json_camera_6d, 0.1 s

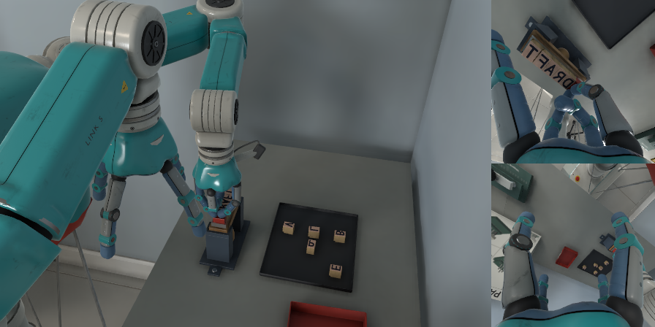R -119 55 575, -1 81 58, 44 -52 73, 126, tips 0 -73 123, 72 0 123, 0 72 123, -72 0 123. L -50 90 883, 0 81 58, 97 14 -19, 0, tips 0 5 121, 99 0 106, 0 -7 123, 17 0 87. Camera 704, 0 -81 -58
{"right": {"position": [-0.119, 0.055, 0.575], "rotation": [-0.899, -0.258, 0.353, 0.437, -0.522, 0.732], "gripper": 0.126, "thumb": [0.000, -0.073, 0.123], "index": [0.072, 0.000, 0.123], "middle": [0.000, 0.072, 0.123], "ring": [-0.072, 0.000, 0.123]}, "left": {"position": [-0.050, 0.090, 0.883], "rotation": [0.235, -0.563, 0.792, 0.972, 0.139, -0.190], "gripper": 0.000, "thumb": [0.000, 0.005, 0.121], "index": [0.099, 0.000, 0.106], "middle": [0.000, -0.007, 0.123], "ring": [0.017, 0.000, 0.087]}}

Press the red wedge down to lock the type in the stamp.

{"right": {"position": [-0.119, 0.056, 0.575], "rotation": [-0.899, -0.258, 0.353, 0.437, -0.522, 0.732], "gripper": 0.126, "thumb": [0.000, -0.073, 0.123], "index": [0.072, 0.000, 0.123], "middle": [0.000, 0.072, 0.123], "ring": [-0.072, 0.000, 0.123]}, "left": {"position": [-0.050, 0.094, 0.886], "rotation": [0.235, -0.563, 0.792, 0.972, 0.138, -0.190], "gripper": 0.000, "thumb": [0.000, 0.004, 0.121], "index": [0.098, 0.000, 0.106], "middle": [0.000, -0.007, 0.123], "ring": [0.017, 0.000, 0.087]}}
